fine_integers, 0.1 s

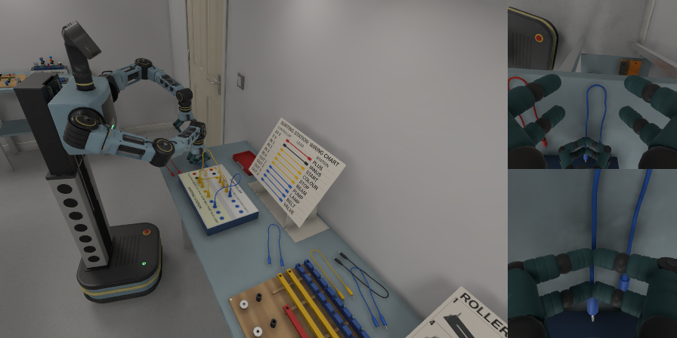R 485 52 15, 0 0 -100, 95 30 0, 0, tips 19 -5 109, 19 6 110, -19 6 108, -19 -7 107. L 437 253 110, 0 0 -100, 95 30 0, 57, tips 19 37 119, 19 -36 119, -19 -37 119, -19 36 119. Base. Camera 403 -1167 862, 26 77 -58, 96 -25 9
48541,5171,1486,18618,25291,-14,0,1857,-510,10904,1857,649,10963,-1857,597,10761,-1857,-663,10750,43746,25269,10965,18531,25352,-6,5682,1857,3668,11861,1857,-3634,11891,-1857,-3654,11899,-1857,3630,11880,0,0,0

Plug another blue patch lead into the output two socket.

47526,3902,3919,18952,25050,879,29,1857,199,10335,1857,-468,10039,-1857,-215,10131,-1857,146,10118,44890,22875,10780,18536,25352,-2,5654,1857,3688,11863,1857,-3658,11895,-1857,-3673,11851,-1857,3613,11884,-18,-18,-1
